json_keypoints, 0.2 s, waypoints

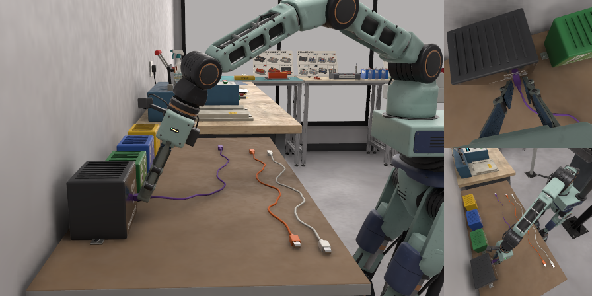R 731 310 929, 42 0 -91, 1 -100 0, 27. Base. Camera 607 1280 1244, -4 -97 -23, -100 4 0
{"arm": {"points": [680.3, 310.0, 1037.3, 730.8, 333.4, 928.4, 731.1, 286.2, 928.6]}, "base": [0.0, 0.0, 0.000]}

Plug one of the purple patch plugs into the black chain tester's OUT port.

{"arm": {"points": [680.6, 310.3, 1037.5, 731.1, 340.1, 928.6, 731.5, 280.1, 928.9]}, "base": [-0.1, 0.0, 0.000]}
